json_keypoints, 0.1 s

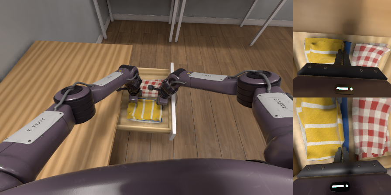R 558 -121 737, 19 21 -96, 97 -20 14, 3. L 586 23 737, 16 4 -99, 97 -19 14, 4. Base. Head -6 57. Camera 127 -8 1474, 53 -5 -84, -10 -100 0
{"right": {"points": [535.7, -146.2, 852.0, 546.8, -118.4, 735.2, 569.5, -123.2, 738.5]}, "left": {"points": [567.7, 18.0, 855.3, 597.8, 21.1, 738.6, 574.9, 25.7, 735.2]}, "base": [0.0, 0.0, 0.000], "head": [-0.099, 0.999]}

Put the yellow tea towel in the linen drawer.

{"right": {"points": [535.7, -146.6, 851.9, 545.9, -118.6, 735.0, 570.3, -123.7, 738.6]}, "left": {"points": [567.4, 18.7, 855.8, 595.6, 22.2, 738.7, 576.2, 26.1, 735.9]}, "base": [0.0, -0.1, 0.000]}
